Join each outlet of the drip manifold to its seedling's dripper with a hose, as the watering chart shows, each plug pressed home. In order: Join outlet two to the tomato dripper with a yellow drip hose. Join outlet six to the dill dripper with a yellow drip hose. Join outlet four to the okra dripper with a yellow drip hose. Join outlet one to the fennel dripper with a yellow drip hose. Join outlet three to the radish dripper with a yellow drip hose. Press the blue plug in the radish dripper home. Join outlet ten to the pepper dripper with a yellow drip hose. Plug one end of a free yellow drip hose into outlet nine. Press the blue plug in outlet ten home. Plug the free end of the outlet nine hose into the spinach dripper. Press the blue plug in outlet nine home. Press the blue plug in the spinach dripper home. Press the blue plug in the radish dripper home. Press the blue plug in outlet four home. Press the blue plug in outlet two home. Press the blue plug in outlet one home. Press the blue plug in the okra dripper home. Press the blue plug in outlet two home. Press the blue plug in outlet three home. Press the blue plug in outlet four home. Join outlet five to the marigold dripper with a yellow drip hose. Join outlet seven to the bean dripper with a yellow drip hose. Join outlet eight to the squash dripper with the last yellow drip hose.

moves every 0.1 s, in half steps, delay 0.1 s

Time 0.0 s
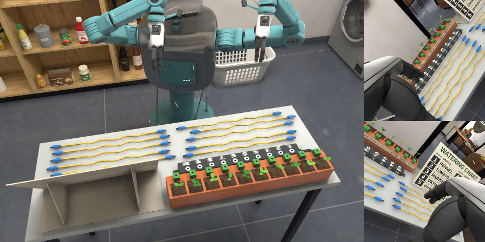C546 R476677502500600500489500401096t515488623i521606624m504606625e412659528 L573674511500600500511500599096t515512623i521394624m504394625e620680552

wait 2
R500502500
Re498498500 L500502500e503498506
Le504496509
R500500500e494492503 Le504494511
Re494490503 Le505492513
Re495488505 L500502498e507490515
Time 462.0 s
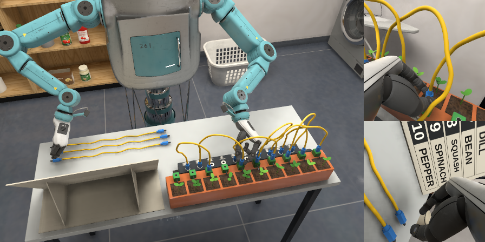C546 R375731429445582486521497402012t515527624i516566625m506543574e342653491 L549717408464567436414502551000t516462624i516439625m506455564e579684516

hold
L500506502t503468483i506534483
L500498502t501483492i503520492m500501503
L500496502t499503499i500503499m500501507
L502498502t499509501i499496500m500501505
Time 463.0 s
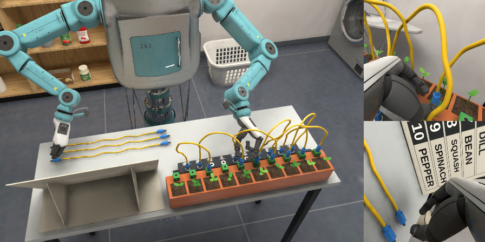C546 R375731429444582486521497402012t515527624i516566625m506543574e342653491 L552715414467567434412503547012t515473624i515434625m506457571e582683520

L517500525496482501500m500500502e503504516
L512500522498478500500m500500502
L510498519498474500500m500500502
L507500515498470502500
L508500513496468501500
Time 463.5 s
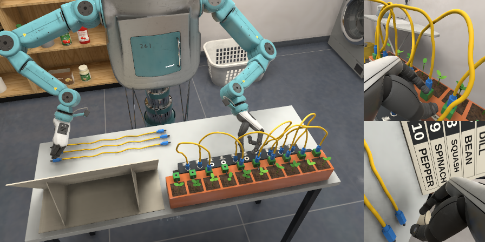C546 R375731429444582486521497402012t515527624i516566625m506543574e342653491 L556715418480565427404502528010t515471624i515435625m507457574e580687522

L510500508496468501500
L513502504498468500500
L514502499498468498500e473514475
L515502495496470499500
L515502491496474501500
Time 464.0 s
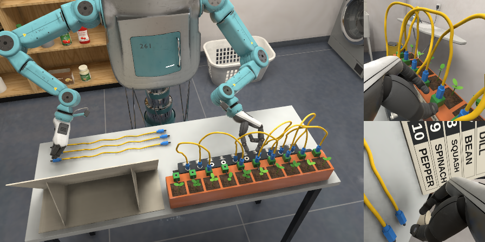C546 R375731429444582486521497402012t515527624i516566625m506543574e342653491 L561715419504562422400502497010t515471624i515435625m507457574e572691517

L510502490498476500500
L508504486498480500500
L505504481500482500500
L504502477500486500500
L500502478500490500500
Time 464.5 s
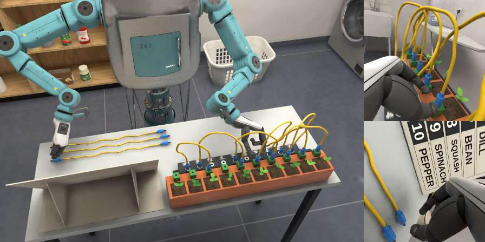C546 R375731429444582486521497402012t515527624i516566625m506543574e342653491 L563716414517562423402502480010t515471624i515435625m507457574e564693510

L501502482500494500500
L501502486500496500500
L500502492
hold
hold
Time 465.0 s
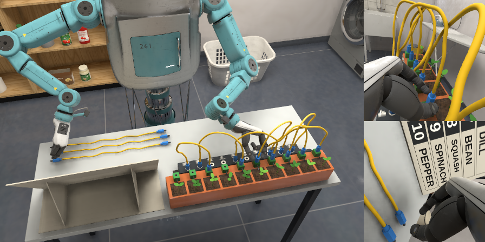C546 R375731429444582486521497402012t515527624i516566625m506543574e342653491 L563717412519562424403502478010t515471624i515435625m507457574e561693507

L498500498
L497500496
L495500497
L496500499
hold
hold
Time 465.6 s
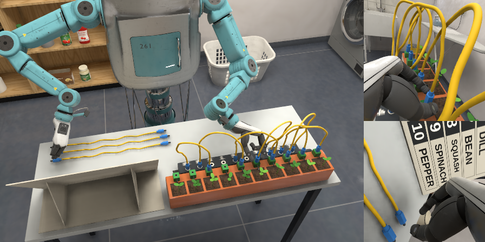C546 R375731429444582486521497402012t515527624i516566625m506543574e342653491 L562717411519562424403502478010t515471624i515435625m507457574e560693506

Lt500497500i500501500
Lt500495500i500504500
hold
Lt500495500i500504500
Lt500496500i500499500
Lt500498500
Lt501487495i502514495m500500499
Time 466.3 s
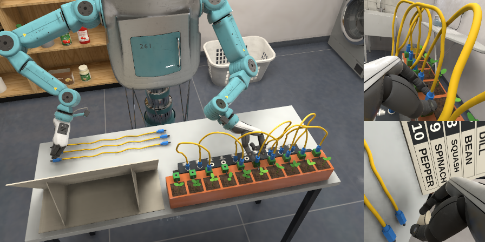C546 R375731429444582486521497402012t515527624i516566625m506543574e342653491 L562717411519562424403502478002t515465624i516438625m506457574e560693506

Lt503473488i505528488m500500497
Lt505464481i507536481
Lt505465481m500500497
Lt505465481m500500497
Lm500500497
Lm500500497
hold
Lm500500497
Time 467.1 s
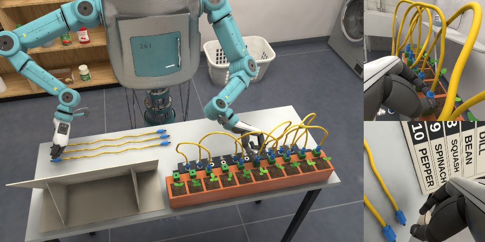C546 R375731429444582486521497402012t515527624i516566625m506543574e342653491 L562717411519562424403502478000t515463624i516440625m507456567e560693506

hold
L502498498m500500497
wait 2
Lm500499498
hold
L500504500
L500510500
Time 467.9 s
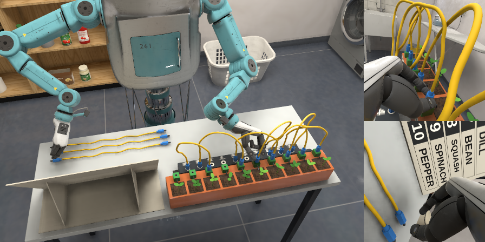C546 R375731429444582486521497402012t515527624i516566625m506543574e342653491 L562717411519562424403502478000t515463623i516440625m507456563e560693506

L502514500
L502516500
L502516500502500500500
hold
hold
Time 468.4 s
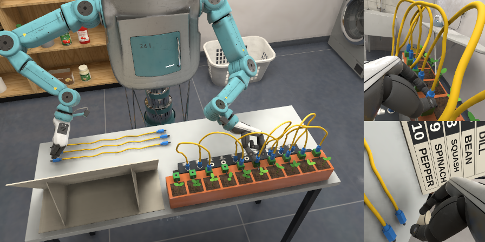C546 R374731429445582486521497402012t515527624i516566625m506543574e342653491 L562717411519561423403502478000t517463623i516440625m507456563e560693506

L500504500t501482493i503519493
L500496500t499500500i500501500
Lt500501500i500499500e507494497
L500496500t501501500i500499500
L498496509t501501499i500498499
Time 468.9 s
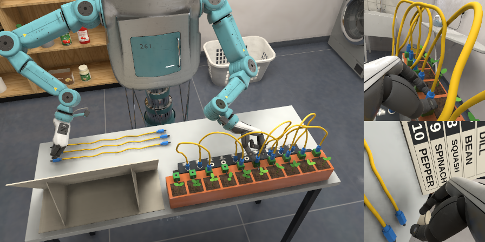C546 R375731429444582486521497402012t515527624i516566625m506543574e342653491 L562717411519562424403502478004t516466624i516438625m507456563e561693506

L495496517t501502500i500498500
L493496528t500502500i500497500
L492496534t499505500m500501504
L489500541498500498500t499504500i499500500m500502507
L488502547m500502507
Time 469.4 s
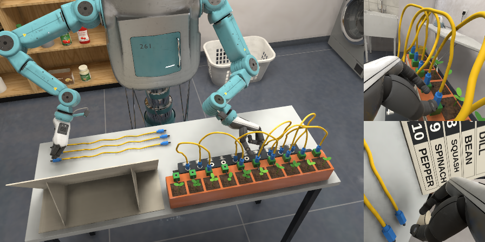C546 R375731429444582486521497402012t515527624i516566625m506543574e342653491 L560715419519561423403503478009t516470624i516435625m507457566e563695511

L486506554496504499500i499500500m499500506e496528554
L484510558492506500500e489536569
L493524560494510499500t499501501m500499504e506524574
L506538556496512499500m500500502
L525546544498514498500m500499502
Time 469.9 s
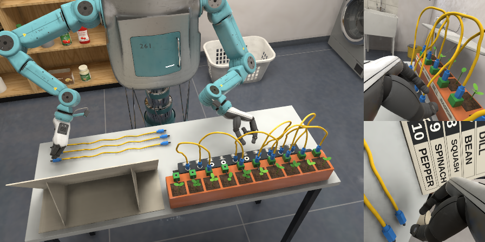C546 R375731429445582486521497402012t515527624i516566625m506543574e342653491 L558720434514557419401502484011t515472624i515434625m506457573e566700529

L534548528500514500500
L540542507500512500500
L543534488500510500500
L534524477
L521514472e505494483
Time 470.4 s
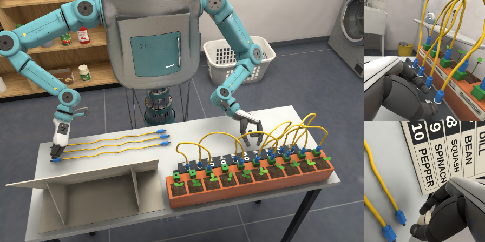C546 R375731429444582486521497402012t515527624i516566625m506543574e342653491 L568730435506557418400503494011t515472625i515434625m506456574e572697536

L509508472
L505506473
L500504480500502500500
L499500486
L499502492
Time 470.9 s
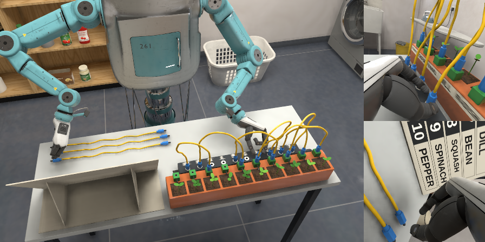C546 R375731429444582486521497402012t515527624i516566625m506543574e342653491 L569732428506557418400503495011t515472625i515434625m506456574e571697531

hold
L500500500
hold
Lt500496500i500502500
Lt500494500i500504501
L498502502t500494500
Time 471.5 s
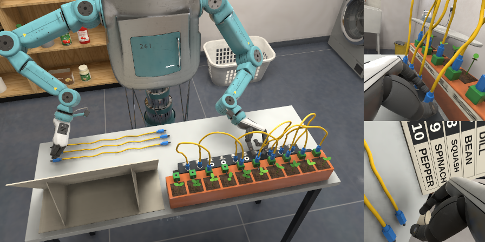C546 R375731429444582486521497402012t515527624i516566625m506543574e342653491 L569732428506557418400503495008t515469625i515436626m506456574e571697531

Lt500494500i500505500
Lt500495500
Li500503499
Lt501486495i503517495m500500499
Lt503473487i506531486m500500497
Lt505463479i508540478
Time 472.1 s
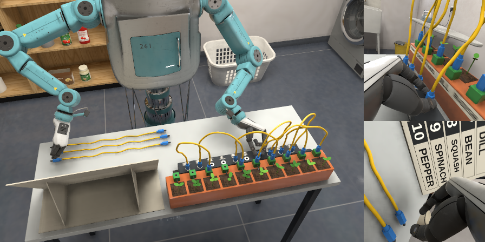C546 R375731429444582486521497402012t515527624i516566625m506543574e342653491 L569732428506557418400503495001t515464625i516439626m506456574e571697531

Lm500500497
Lt505463480m500500497
Lt505466482i507536480m500500497
L500496498t504473488i506530486m500500497
L500492498t503480492i504523491m500500497
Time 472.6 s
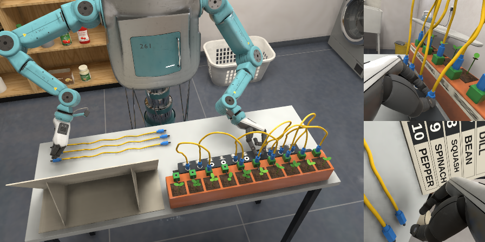C546 R375731429444582486521497402012t515527624i516566625m506543574e342653491 L569732428506557418400503495000t515463624i515440626m506456569e571697531

L500490498t502483494i503520493m500500497
Lt503479491i504524490m500500497
L500490500t504475489i503528487m500500497
Lt506471487i506531485m500500497
Lt507468484i507534482m500499498
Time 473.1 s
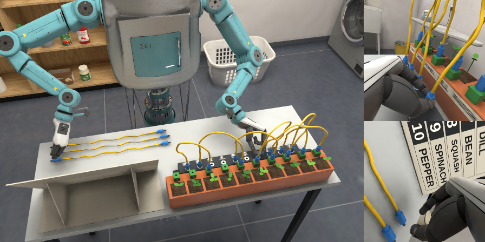C546 R375731429444582486521498402012t515527624i516566625m506543574e342653491 L569732428505557418400502495000t513463624i515440626m506456564e571697531

Lt509465481i508537479
Lt509463480i508538478
hold
hold
L500504500
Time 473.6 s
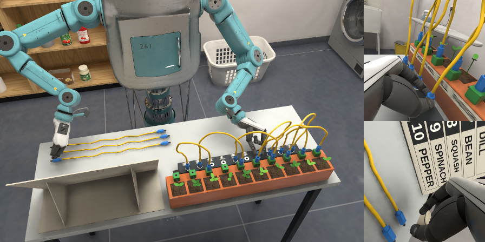C546 R375731429444582486521497402012t515527624i516566625m506543574e342653491 L569731428505557418400502495000t513462624i515440626m506455563e571697531

L500510502
L500516502
L500522500
hold
hold
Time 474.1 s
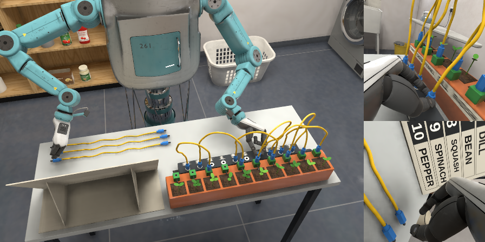C546 R374731429445582486521497402012t515527624i516566625m506543574e342653491 L569732428506556417400503495000t516462624i516440626m506455563e570698531

hold
L498510500t503481492i503521491
L498502500t499500500i500501500
L498502500t500501500i500499500
L498504502502500502500t501501500i501499500
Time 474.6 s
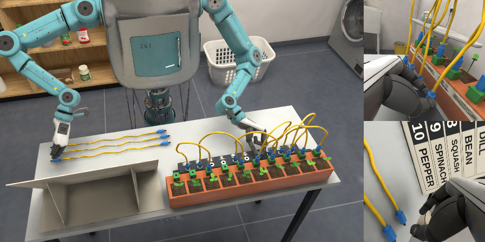C546 R375731429444582486521497402012t515527624i516566625m506543574e342653491 L569732428506556418400503495002t515464624i515438626m506455563e571698531

L498502509t501501500i500499500
L497500519502500502500t501502500i500499500e510494510
L499498527t500507500i499495499m500502503e514492518
L504496532i500497499m500501503e514492522
L516496532i500499499m500501507e519490527
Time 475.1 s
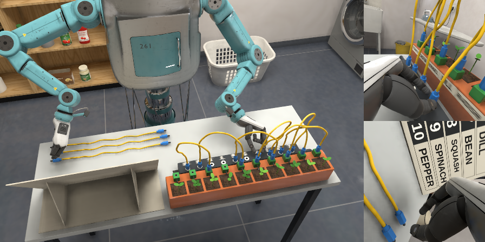C546 R375731429444582486521497402012t515527624i516566625m506543574e342653491 L569731433505557418400502495009t515469624i515434626m506456565e573696535

L526496528m500499505e523484526
L539498525m500500504
L550498525m500500502e522482532
L554500518m500500502e516488534
L557500510m500500502e515488524
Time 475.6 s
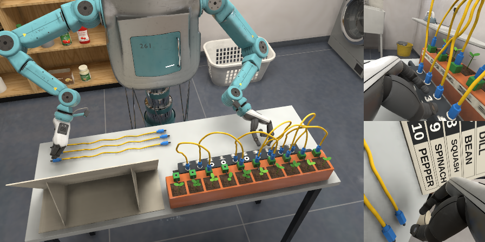C546 R375731429444582486521497402012t515527624i516566625m506543574e342653491 L578731440505557418400502495011t515471624i515434625m507456570e579692543

L555502500m500500502e508492513
L548504493m500500502e501498506
L534506485m500500502e497504494
L523504479
L512502475
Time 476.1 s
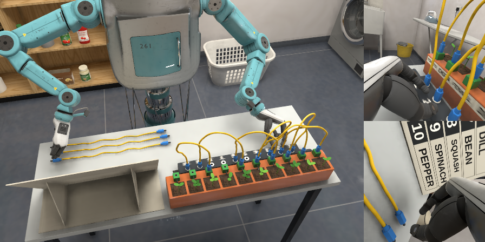C546 R375731429444582486521497402012t515527624i516566625m506543574e342653491 L590732438505557418400502495011t515471624i515434625m507456573e580691544

L506502477
L501502482
L498500488
L499502494
hold
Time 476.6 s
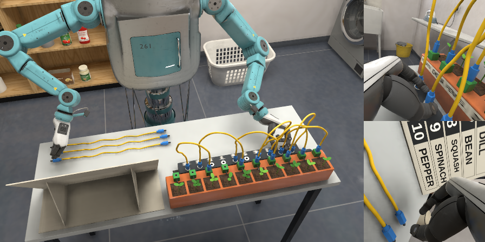C546 R375731429444582486521497402012t515527624i516566625m506543574e342653491 L591732433505557418400502495011t515471624i515434625m507456574e578693540

hold
hold
Lt500496500i500504500
L500502498
Lt500496500i500504500
Lt500496500i500499500
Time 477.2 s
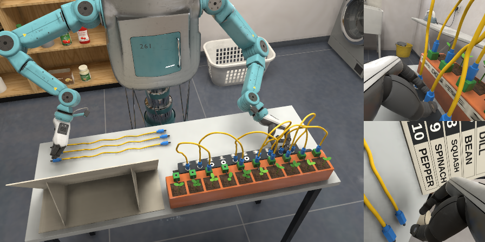C546 R375731429444582486521497402012t515527624i516566625m506543574e342653491 L592732433505557418400502495006t515468624i515437625m507456574e578693540

Li500499500
Lt500497500
Lt500496500
Lt500498500
Lt501487496i502514496m500500499
Lt503474488i505528488m500500497
L500500500t505464480i507536480
Li507535481m500500497
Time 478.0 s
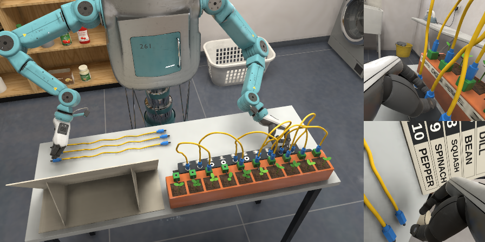C546 R375731429444582486521497402012t515527624i516566625m506543574e342653491 L591732433505557418400502495000t515463624i515439625m507456572e578693540

L498496502m500500497
Li507535481m500500497
L500494500m500500497
hold
Lm500500497
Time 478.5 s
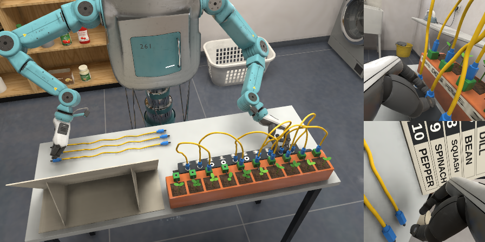C546 R375731429444582486521498402012t515527624i516566625m506543574e342653491 L591732433505558418400502495000t515462623i516439625m507456567e578693540

hold
Lm500500497
hold
hold
L498498500t502481493i503519493
Lt501500500i500501500m500500501
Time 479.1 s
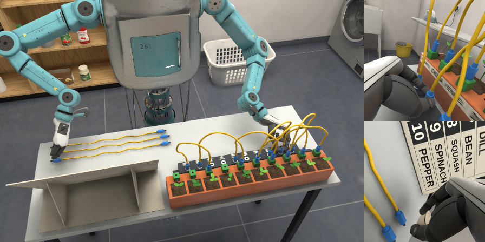C546 R375731429444582486521497402012t515527624i516566625m506543574e342653491 L591732433505557418400502495000t514462624i515438625m507456564e578693540

L498500502t500501500i500499500
Lt500501500i500499500
L498502511t501501499i501499499
L500502520t501502500i501498500
L501502528t500503500i500497500
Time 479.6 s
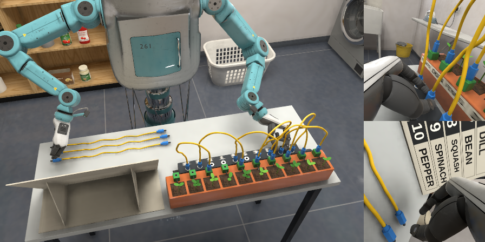C546 R375731429444582486521497402012t515527624i516566625m506543574e342653491 L591732435505557418400502495005t515465624i516435625m507456565e579693542

L506500531t500506500i499498500m500500503
L516500530500502502500t500506500i499500500m500500506
L529498527500504502500i500502500m499500506e513486534
L542500519500508500500t500502501m499500502e513484528
L548502507500510500500i500501500m499500502e512484518
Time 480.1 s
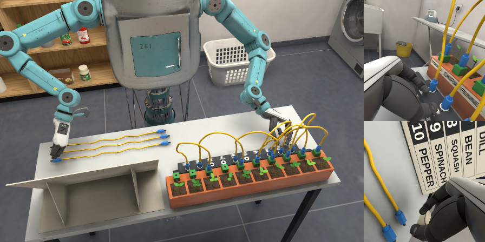C546 R375731429445582486521497402012t515527624i516566625m506543574e342653491 L597732442502558418400501498011t515471624i515435625m506456571e582689549

L541502490500508500500m500500502e503496504
L529504480502506500500m500501503e498504488
L516504475m500500502e496506480
L505500475m500500502e494506479
L496500480e495508483
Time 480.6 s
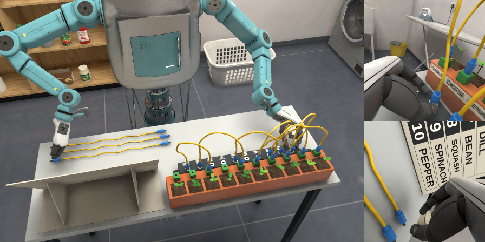C546 R375731429444582486521497402012t515527624i516566625m506543574e342653491 L603733437498558419400501503010t515471624i515435625m506457573e582689547

L495500487e496506489
Le497502494
hold
hold
hold
L500500498t501497500i500502500
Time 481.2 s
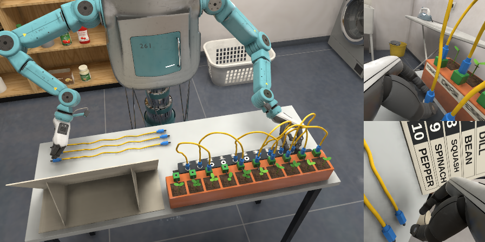C546 R375731429444582486521497402012t515527624i516566625m506543574e342653491 L603733435498558419400501503010t515471624i515435625m506457574e581690545

L500498498t501495500i500504500
L500498500t500495500i500504500
Lt500495500i499500500
Lt500495500i500499500
Lt500495500
